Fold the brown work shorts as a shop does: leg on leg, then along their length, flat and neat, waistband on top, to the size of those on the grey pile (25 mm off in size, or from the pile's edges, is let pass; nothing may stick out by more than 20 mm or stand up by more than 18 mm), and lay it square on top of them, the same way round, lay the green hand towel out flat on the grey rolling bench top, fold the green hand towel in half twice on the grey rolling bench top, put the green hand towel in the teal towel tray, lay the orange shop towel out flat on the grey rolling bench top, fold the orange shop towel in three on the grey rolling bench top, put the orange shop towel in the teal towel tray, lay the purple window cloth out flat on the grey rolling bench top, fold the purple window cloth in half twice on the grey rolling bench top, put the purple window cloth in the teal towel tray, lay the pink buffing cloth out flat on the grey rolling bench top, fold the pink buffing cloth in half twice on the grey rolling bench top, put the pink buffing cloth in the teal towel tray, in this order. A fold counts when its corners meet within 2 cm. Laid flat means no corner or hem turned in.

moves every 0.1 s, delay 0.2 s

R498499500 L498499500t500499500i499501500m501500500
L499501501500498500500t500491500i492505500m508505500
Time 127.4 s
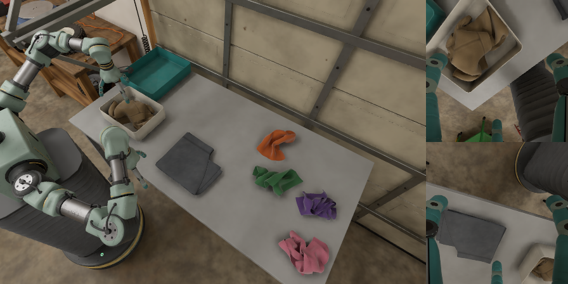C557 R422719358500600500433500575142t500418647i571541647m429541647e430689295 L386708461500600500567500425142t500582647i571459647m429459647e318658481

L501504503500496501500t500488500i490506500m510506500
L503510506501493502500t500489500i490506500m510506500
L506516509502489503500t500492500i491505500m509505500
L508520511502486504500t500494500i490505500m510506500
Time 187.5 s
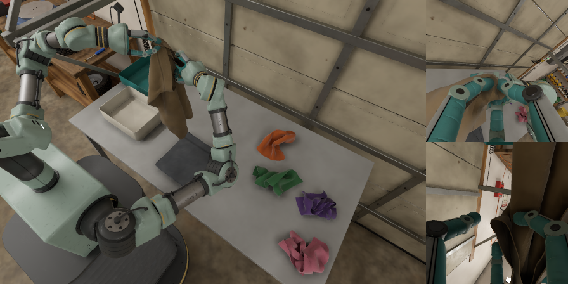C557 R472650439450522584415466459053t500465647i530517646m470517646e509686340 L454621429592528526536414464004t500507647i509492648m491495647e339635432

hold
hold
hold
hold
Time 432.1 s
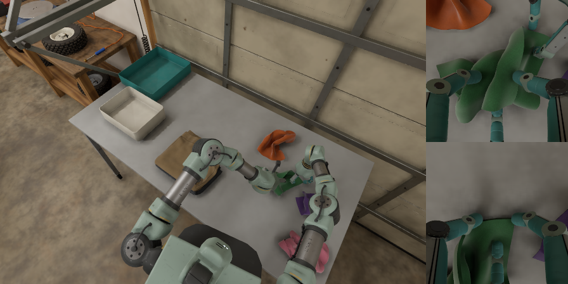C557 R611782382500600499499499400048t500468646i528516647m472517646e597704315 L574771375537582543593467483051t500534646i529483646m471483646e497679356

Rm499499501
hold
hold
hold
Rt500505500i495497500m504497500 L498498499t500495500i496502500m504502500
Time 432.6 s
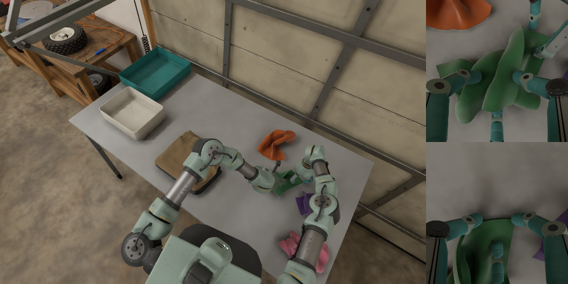C557 R611782382500600499499499400048t500468646i528516647m473516647e597704315 L574771375537582543593467483051t500534646i529483646m471483646e497679356

L498497499
Ri495497500m504497500 L498496499i496502500
R499499497t500505500i495497500m504497500 L498496499t500495500i496502500m504502500
R499500497i495497500m504498500 L498497498i496502500m504502500
R499500498t500505500i495497500m504498500 L498497498t500495500i496502500
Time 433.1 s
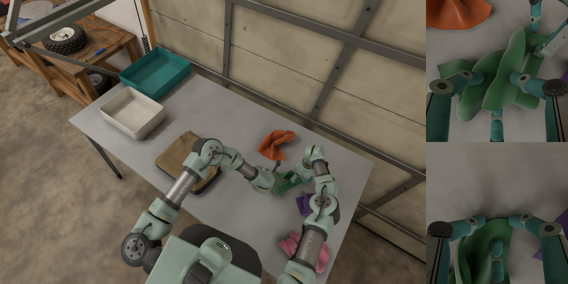C557 R611782382500600499499499400038t500473646i523513647m476514646e597704315 L574770375537582543593467483043t500529646i525485646m475485646e496678356

Rt500505500i495497500m504498500 L499497499t500495500i496502500m504502500
Rt500505500i495497499m504498500 Lt500495500i496502500m504502500
Rt500505500i495497499 Lt500495500i496502500m504502500
Rt500505500i495497500m503498500 Lt500495500i496503500m504502500
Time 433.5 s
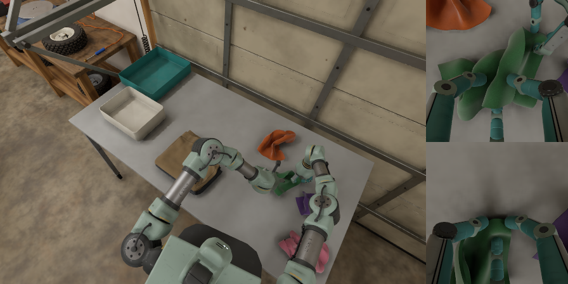C557 R611782382500600499499499400027t500479647i517510647m480512646e597704315 L574770374537582543593467483032t500523646i521488646m479487646e496678356

Rt500505500m503498500 Lt500495500i496503500m504503500
Rt500505500i496498500m503498501 Lt500495500i496503500m504503500
Rt500506499i494497499m503498500 Lt500495500i496502500m504503500
Rt500507499i494496499m504498500 Lt500495500i496502500m504502500
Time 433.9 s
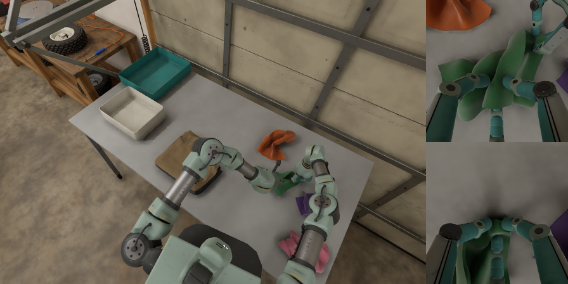C557 R611782382500600499499499400019t500483647i514508647m483510646e597704315 L574770374537582543593467483021t500517646i516491647m483490646e496678356

Rt500502499i498498499m505497500 Lt500495500i495502500m504502500
Lt500495500i495503500m504502500
Rt500503498i496496497m501499499 Lt500495500i495503500m504503500
Rt500507497i491494495m505497497 Lt500494500i495503500m504503500
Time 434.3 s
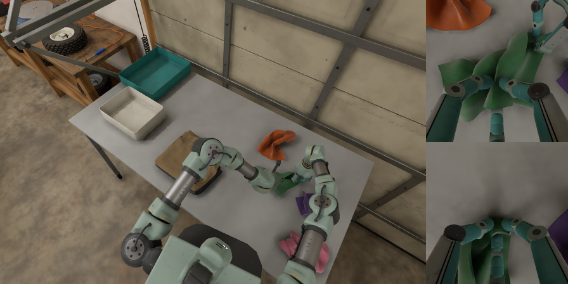C557 R611782382500600499499499400016t500485648i513509648m485509647e597704315 L574770374537582543593467483011t500511647i512493647m487493647e496678356

Rt500511496i487492493m508495495 Lt500493499i495504499m505503500
Rt500511496i486491493m509494495 Lt500492499i493505499m506503500
Rm508495496 Lt500497498i497503498m507504499
Lt500493497i495504497m505503498
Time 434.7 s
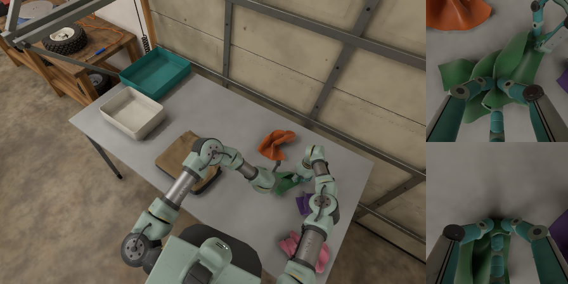C557 R611782382500600499499499400012t500487647i511508647m488508646e597704315 L574770374537582543593467483006t500509649i510493649m490494648e496678356

Lt500489495i489507494m510506494
Lt500485493i485509492m513508492
Rt500510495 Lt500485493i485510491m514509491
R499499497t500511495i490491494m509495495 Lt500484492i484511490m515510490
R498493497501499499500t500512494i489491493m510494494 L497494500499501498500i483511490m516510490
R497486496502498499500i488491493m511494494 L496488502498501497500i483512489
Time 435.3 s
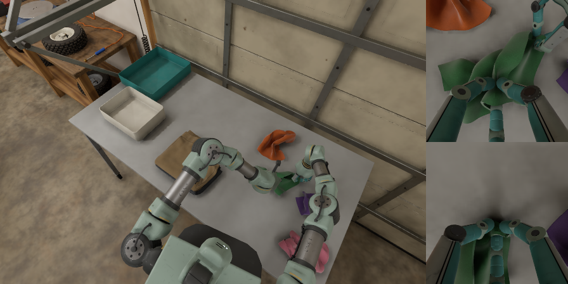C557 R611782382500600500499500400010t500487647i508508646m487507646e597704315 L574770374537582543593467483004t500508649i509493649m491494648e496678356

R495476495503497498500 L493480504496502494500
R494467495503496498500 L491475505494503493500
R492458495504495497500 L488469506493504491500
R490455495504495497500 L486465507492504490500
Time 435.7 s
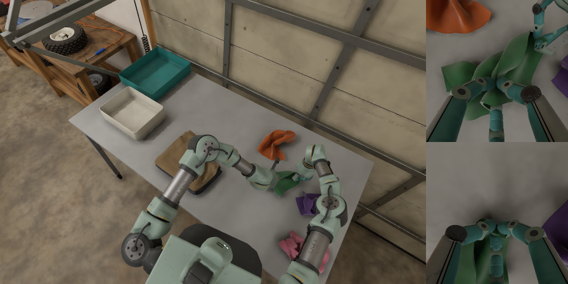C557 R611775381502600503502503400006t500489646i506506645m488506645e602697311 L573764376543581539590461482004t500508649i509493649m491494648e489675360

R490454494506494496500 L485463509492505489500e457489515
R489456492507493496500 L485462510492506490500
R487457490509492495500 L483463512492506491500
R485457488509492495500 L481464513492507492500
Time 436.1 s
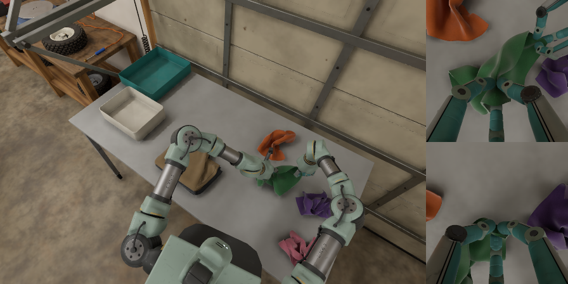C557 R607759380506599510510509401006t500489646i506506645m488505645e608684304 L568751379555578528583448481004t500508649i509493648m491494648e474670365

R483456487510492495500 L478463514492507492500
R481456487510492495500 L477462513492507492500
R479457486510492495500 L475462512492506492500
R478458486509491495500 L475463511492506493500
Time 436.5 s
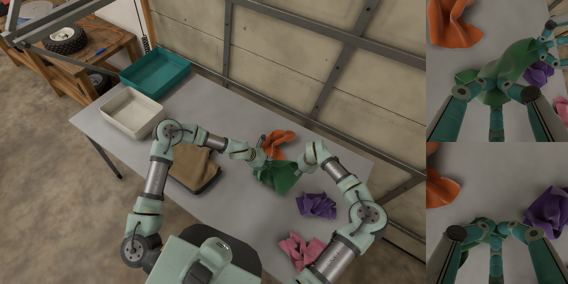C557 R602744376511597524521521405006t500489646i506506645m488505645e614673295 L561738383565575516576438480004t500508649i509494648m491494648e458667367

R479458486509492495500 L477464510492507493500
R481458488509492495500 L481463509492507493500
R483458489510493495500 L486462508492507493500
R484458489510494495500 L489461507493506493500
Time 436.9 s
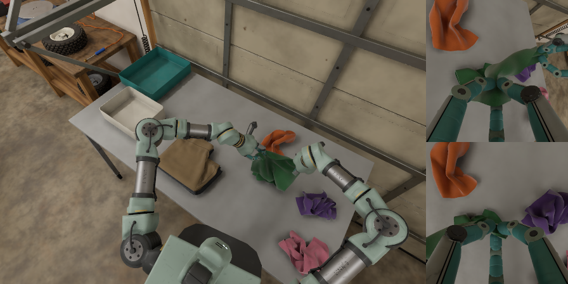C557 R596730372514593535531529410006t500489646i506506645m488505645e615665288 L554726387571570505569431481004t500508649i509494648m491494648e446670369

R485457489510496496500 L490460506494506493500
R486456489511497497500 L490458507495506493500t500483491
R488455489511497497500 L490458507495506494500
R489455489511497496500 L492458507495505494500
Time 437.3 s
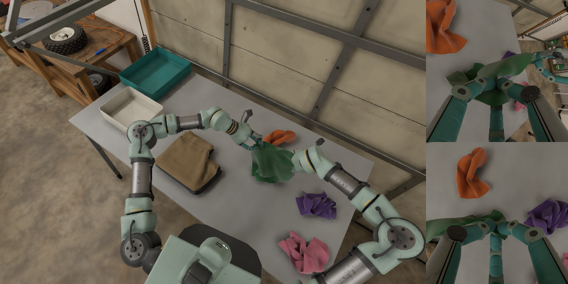C557 R590715369516587547539538416006t500489646i506506645m488505645e616658281 L550712390577563493562423482004t500509649i509494648m491494648e438675370

R490458490510497496500 L494461505495505494500
R491463492509497497500 L495465503496505494500
R493470494507497498500e497489490 L495473502497504496500
R495476496505498498500 L496479502498503497500
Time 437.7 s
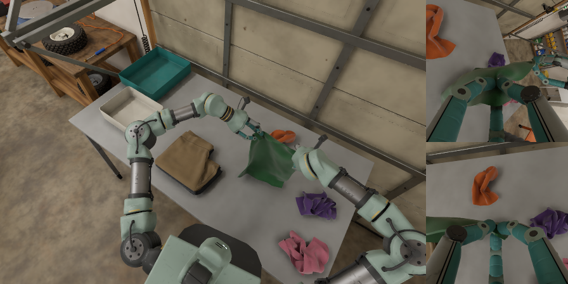C557 R586699366518578560544548424006t500489646i506506645m488505645e616651273 L547698392581557484554418483004t500509649i509494648m491494648e437675370

R497485497 L497487501
hold
hold
hold
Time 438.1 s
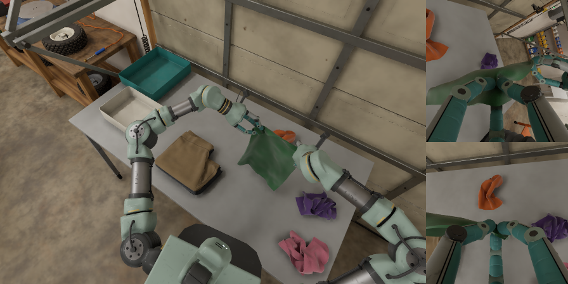C557 R585692365518574564547551428006t500489646i506506645m488505645e615647269 L546691393582553480551415484004t500509649i509494648m491494648e438674370

hold
hold
R500499499
R500500500
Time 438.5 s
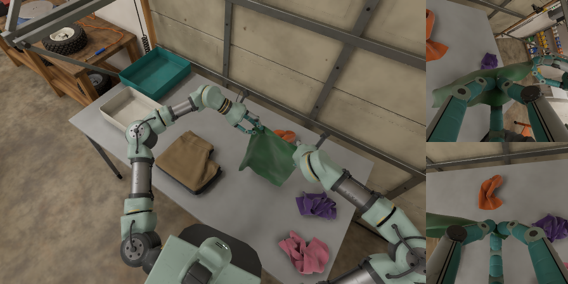C557 R585692365518574564547551428006t500489646i506506645m488505645e615647269 L546691393582553480551415484004t500509649i509494648m491494648e438674370

hold
R500499500
hold
hold
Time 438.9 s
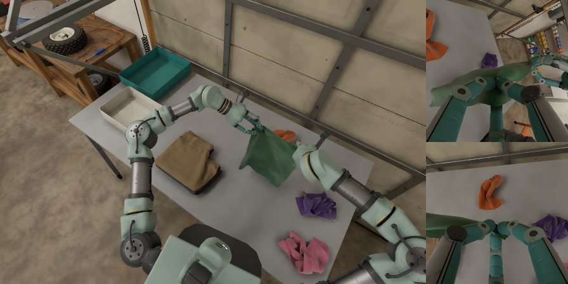C557 R585692365518575564547551428006t500489646i506506645m488505645e615647270 L546691393582553480551415484004t500509649i509494648m491494648e438674370

hold
hold
hold
hold
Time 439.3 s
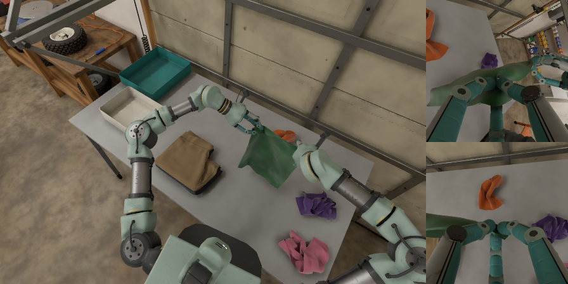C557 R585692365518575564547551428006t500489646i506506645m488505645e615647270 L546691393582553480551416484004t500509649i509494648m491494648e438674370

hold
hold
hold
hold
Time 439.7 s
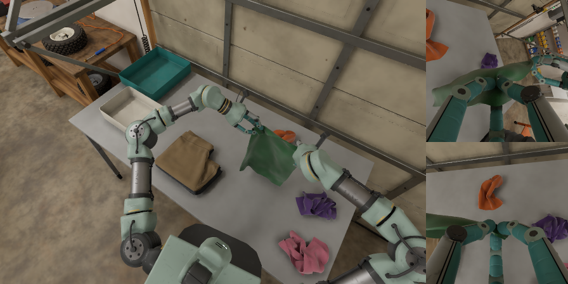C557 R585692365518575564547551428006t500489646i506506645m488505645e615647270 L546691393582553480551416484004t500509649i509494648m491494648e438674370

hold
hold
hold
hold
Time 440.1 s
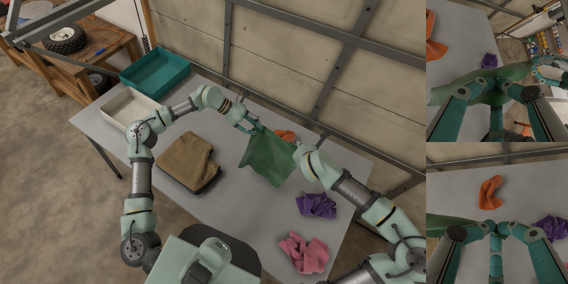C557 R585692365518575564547551428006t500489646i506506645m488505645e615647270 L546691393582553480551416484004t500509649i509494648m491494648e438674370

hold
hold
hold
hold
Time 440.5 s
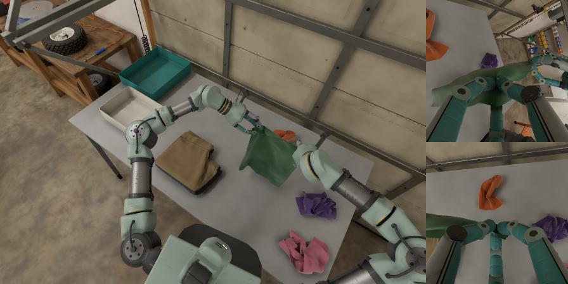C557 R585692365518575564547551428006t500489646i506506645m488505645e615647270 L546691393582553480551416484004t500509649i509494648m491494648e438674370

hold
hold
hold
hold
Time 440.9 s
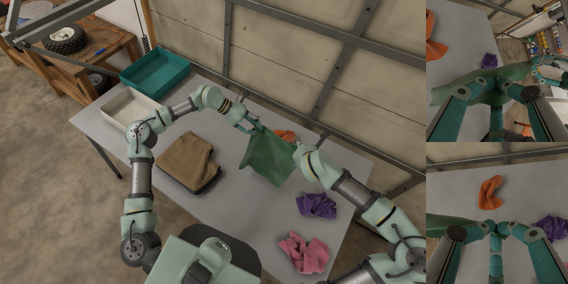C557 R585692365518575564547551428006t500489646i506506645m488505645e615647270 L546691393582553480551416484004t500509649i509494648m491494648e438674370

hold
hold
R499499501 L499499500 B499501498
R500499503501499500500 L499499502500499500500 B497503496
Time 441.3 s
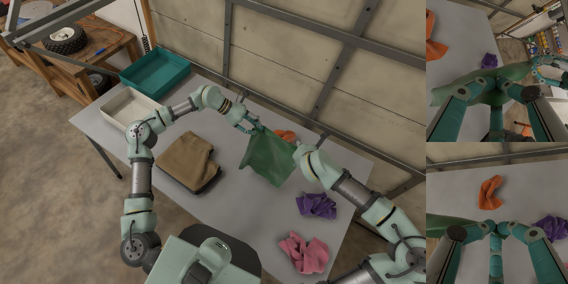C557 R585692365518575564547551428006t500489646i506506645m488505645e615647270 L546691393582553480551416484004t500509649i509494648m491494648e438674370

R499499506501498500500 L498499504499498500500 B496504493
R498498508 L496498505 B494505491
R498498511500497500500 L495498507500497500500 B493507488
R499499513500497500500 L496499509500497500500 B491509486
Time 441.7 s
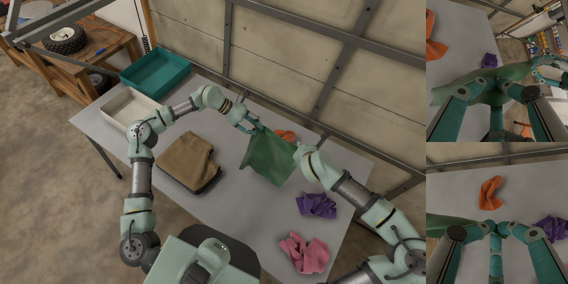C557 R585692365518574565547552428006t500489646i506506645m488505645e614648268 L547691393582553480551415484004t500509649i509494648m491494648e438675370

R499498515500496500500 L495498511501496500500 B490509485
R499498518500496500500 L495499513500496499500 B489510484
R500499518500496500500 L495498512500496499500 B489511482
R500499519500496500500 L495499513500496500500 B489512480
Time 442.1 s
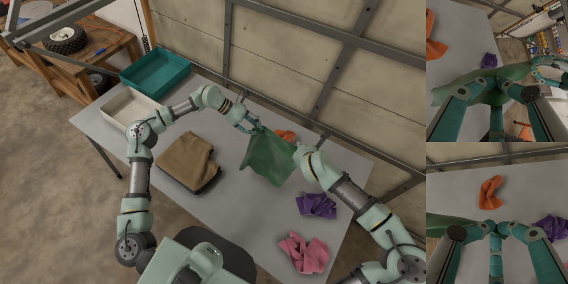C557 R585692365518574565547551428006t500489646i506506645m488505645e609649265 L546691393582553480551415484004t500509649i509494648m491494648e438675370

R499499520501496500500 L494499514500496500500 B488511480
R499498521501496500500 L495499514500495500500 B488511481
R499499520501496500500 L495499513500495500500 B488511481
R500498519500496500500 L495498512501496500500 B488512481
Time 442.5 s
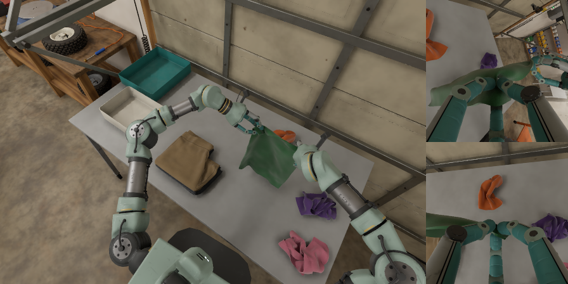C557 R585692365518574564546551428006t500489646i506506645m488505645e602651261 L546691393582553480551415484004t500509649i509494648m491494648e438675371

R500499518500496500500 L495498512501496500500 B489511482
R499498517500496500500 L495498511500496500500 B490510484
R499499515501496500500 L496498511500496500500 B491509485
R501499513501497500500 L498499509500497500500 B491508487
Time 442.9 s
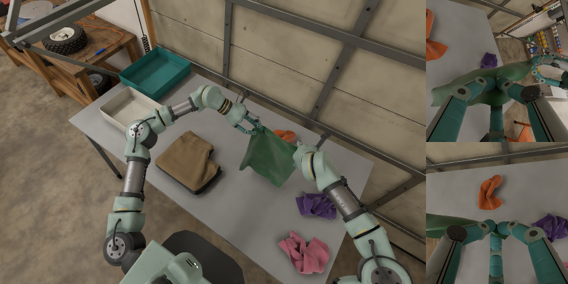C557 R585692365518574564546551428006t500489646i506506645m488505645e595653259 L546691393582553480551415484004t500509649i509494648m491494648e437675371

R501499510501498500500 L498499507 B493507489
R500499508500498499500 L498498504500498500500 B495505491
R500498505 L498498503 B496504494
R500499503500499500500 L499499502 B497502496
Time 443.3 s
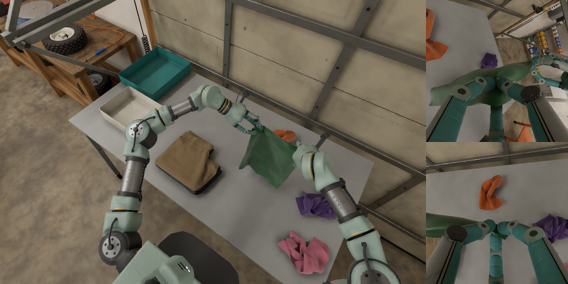C557 R585692365518574565546552428006t500489646i506506645m488505645e590654258 L546691393582553480551415484004t500509649i509494648m491494648e437675371

hold
hold
hold
hold
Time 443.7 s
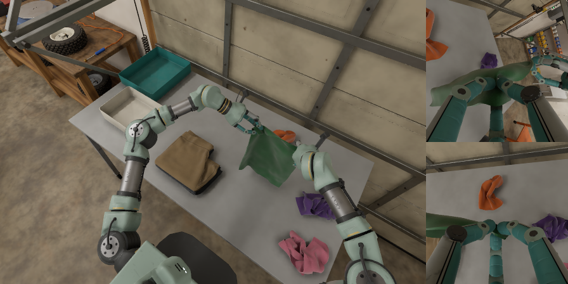C557 R585692365518574565547551428006t500489646i506506645m488505645e589655258 L546691393582553480551415484004t500509649i509494648m491494648e437675371

hold
hold
hold
hold
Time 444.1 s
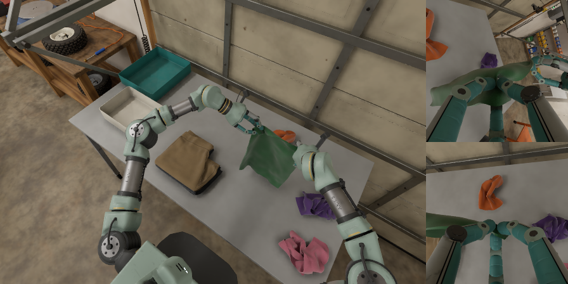C557 R585692365518574565547551428006t500489646i506506645m488505645e589655258 L546691393582553480551415484004t500509649i509494648m491494648e437675371

hold
hold
hold
hold
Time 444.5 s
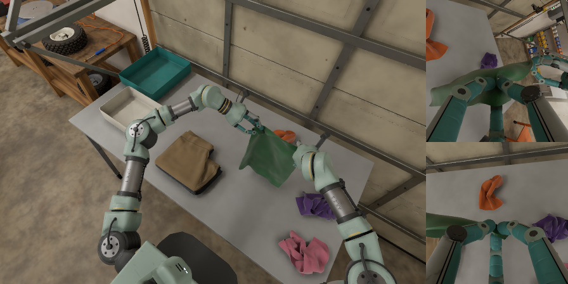C557 R585692365518574565547551428006t500489646i506506645m488505645e589655257 L546691393582553480551415484004t500509649i509494648m491494648e437675371

hold
R503499503501500500500 L502499503502499500500
R507499507503500500500 L505500509504498499500
R513500514505499500500 L509500516507496498500
R518501519506499501500 L513501521508495498500
R522502525507499501500 L518501527510494498500
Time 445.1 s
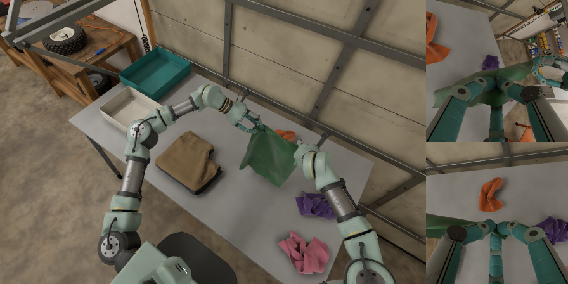C557 R587692368518572567547554430006t500489646i506506645m488505645e590656259 L548691396583553484551416482004t500509649i509494648m491494648e439675371

R523502528508499501500 L521501530512493497500
R523500528508499501500 L520500529512493497500
R520498526508499500500 L517499526511493497500m516510490
R515498520506500500500 L513498519509495498500
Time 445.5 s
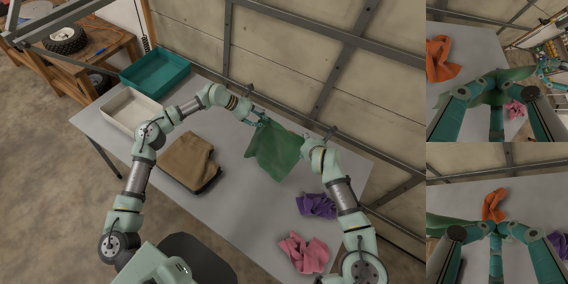C557 R595693378515567573547560435006t500489646i506506645m488505645e590663265 L555692408585552497550417474004t500509649i509494648m491494648e447676370

R511499514505500500500 L508498513507496498500
R506499507 L504498506
L501498502
hold
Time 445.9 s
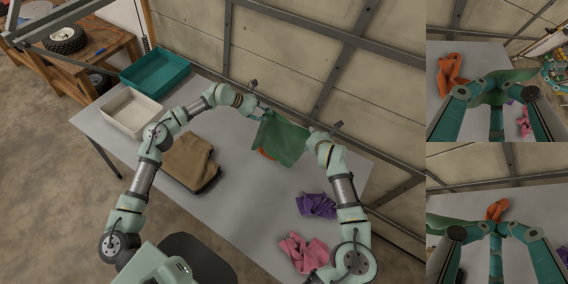C557 R600693385515562577547564439006t500489646i506505645m488505645e589667269 L559692414586550506549419469004t500509649i509494648m491494648e452677369

hold
hold
hold
hold
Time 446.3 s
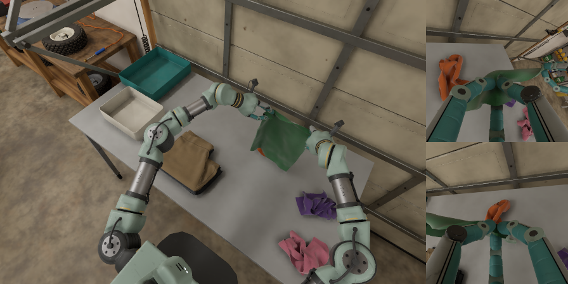C557 R600693385515562577547565440006t500489646i506505645m488505645e589667269 L560692414586550506549419469004t500509649i509494648m491494648e453677369

hold
hold
hold
hold
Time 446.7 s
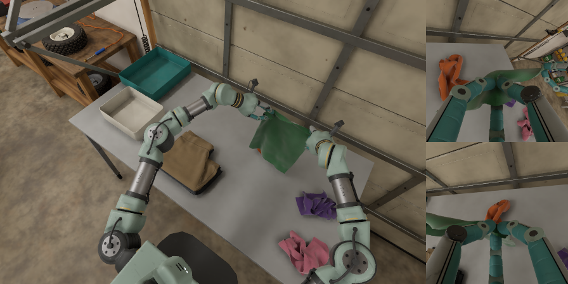C557 R600693385515562577547565440006t500489646i506505645m488505645e589667269 L560692414586550506549419469004t500509649i509494648m491494648e453677369

hold
hold
hold
hold
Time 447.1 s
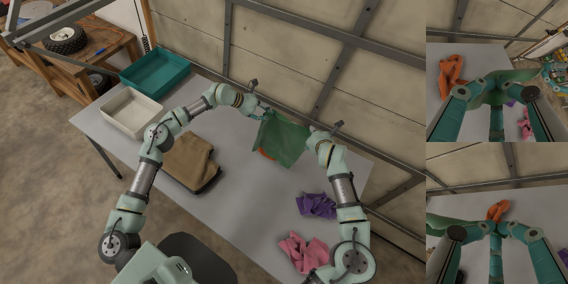C557 R600693385515562577547565440006t500489646i506505645m488505645e589667269 L560692414586550506549419469004t500509649i509494648m491494648e453677369

hold
hold
hold
hold
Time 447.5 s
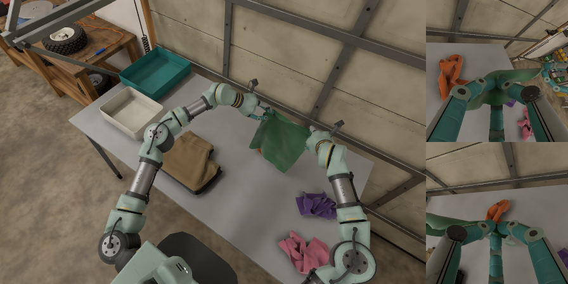C557 R600693385515562577547565440006t500489646i506505645m488505645e589667269 L560692414586550506549419469004t500509649i509494648m491494648e453677369

hold
hold
hold
hold
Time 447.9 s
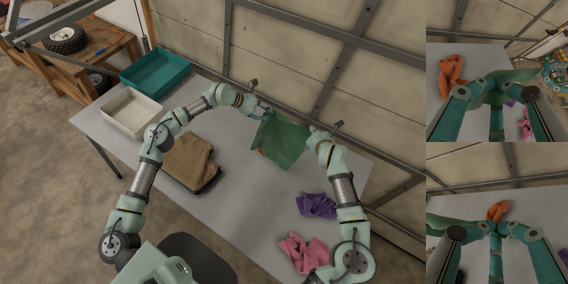C557 R600693385515562577547565440006t500489646i506505645m488505645e589667269 L560692414586550506549419469004t500509649i509494648m491494648e453677369

hold
hold
hold
hold
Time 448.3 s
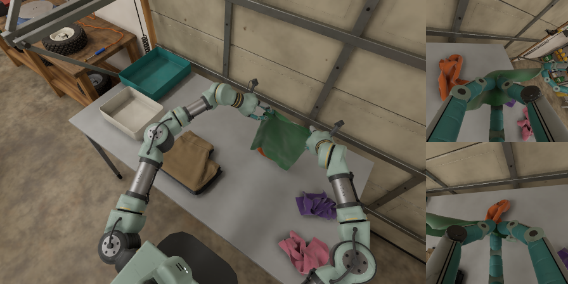C557 R600693385515562577547565440006t500489646i506505645m488505645e589667269 L560692414586550506549419469004t500509649i509494648m491494648e453677369

hold
hold
hold
hold
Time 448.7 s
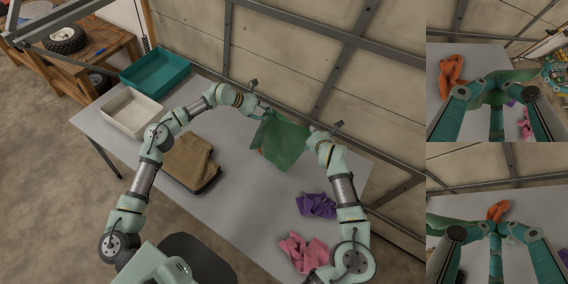C557 R600693385515562577547565440006t500489646i506505645m488505645e589667269 L560692414586550506549419469004t500509649i509494648m491494648e453677369

hold
hold
hold
hold
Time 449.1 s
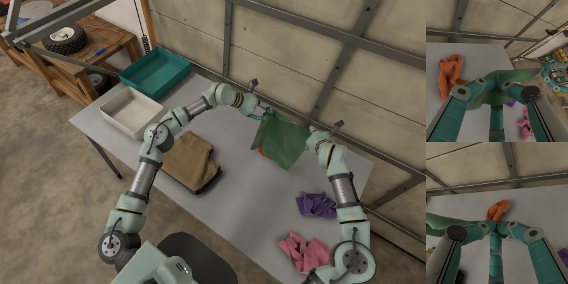C557 R600693385515562577547565440006t500489646i506505645m488505645e589667269 L560692414586550506549419469004t500509649i509494648m491494648e453677369

hold
hold
hold
hold
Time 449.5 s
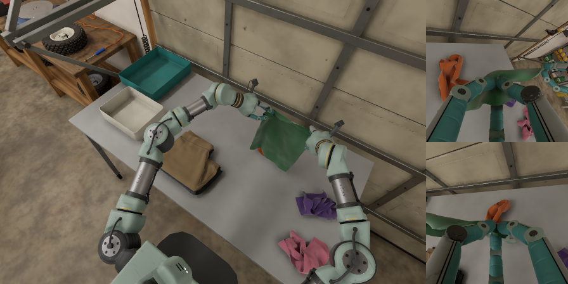C557 R600693385515562577547565440006t500489646i506505645m488505645e589667269 L560692414586550506549419469004t500509649i509494648m491494648e453677369

L498499498
R499501498 L498502498
R498503498 L498506497
R497506497 L497512497500500501500
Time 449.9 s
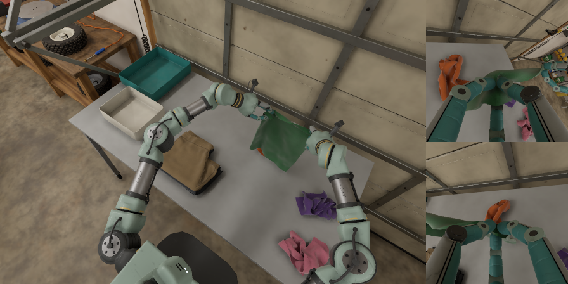C557 R600693385515562577547565440006t500489646i506505645m488505645e589668269 L560692414586550506549419469004t500509649i509494648m491494648e452677369

R495508495499500501500 L496517495499500501500
R493512491498499502500 L493520492498501502500
R490515487497499502500 L490521487498502502500
R487516482496499503500 L487520483498502503500
